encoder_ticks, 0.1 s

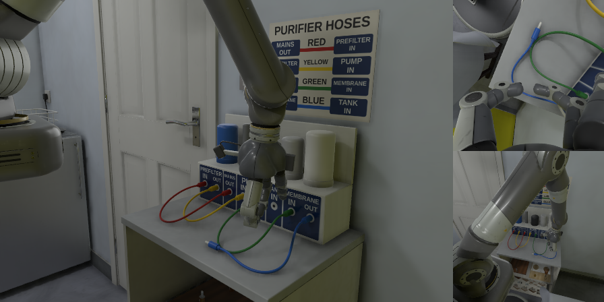R joints 39 39 15 112 -18 37 -64, 505 -197 98, 0 10 -100, 83 56 5, 18, tips 0 -22 158, 30 125 157, 0 19 160, -30 125 157. Torso joints 830. Camera 40 -728 394, 57 79 -21, 81 -59 0
2497,2493,2222,3327,1839,2474,1325,18,0,-22,158,30,125,157,0,19,160,-30,125,157,830

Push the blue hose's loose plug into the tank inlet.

2539,2511,2231,3344,1918,2484,1377,18,0,-22,158,30,124,157,0,19,160,-30,125,157,830
